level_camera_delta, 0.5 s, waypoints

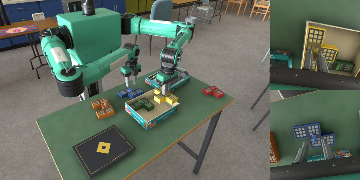R -22 599 891, -1 100 0, 81 1 59, 35. L 163 574 778, 0 100 0, -79 0 -61, 11. Base. Camera 681, 0 59 81, 100 0 0

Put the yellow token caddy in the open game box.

R500500500 L501514500500500500489 B500500500
